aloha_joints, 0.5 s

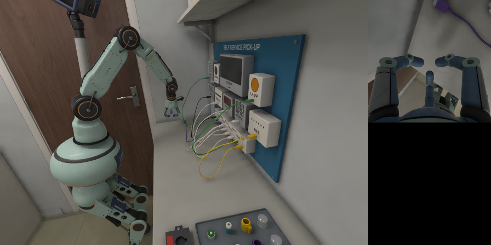R joints -25 29 110 31 33 92, 381 288 90, -9 34 -94, -7 -94 -33, 26, tips 0 -21 132, 18 10 133, -18 11 133. Torso joints 255. Base. Camera 320 -836 539, 12 90 -42, 98 -17 -9
[-0.443, 0.508, 1.913, 0.540, 0.578, 1.612, 0.19, 0.000, -0.021, 0.132, 0.018, 0.010, 0.133, -0.018, 0.011, 0.133, 0.255, 0.000, 0.000, 0.000]

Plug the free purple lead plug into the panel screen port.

[-0.439, 0.748, 1.626, 0.550, 0.551, 1.545, 0.18, 0.000, -0.021, 0.132, 0.018, 0.010, 0.133, -0.018, 0.011, 0.133, 0.255, 0.000, 0.000, 0.000]
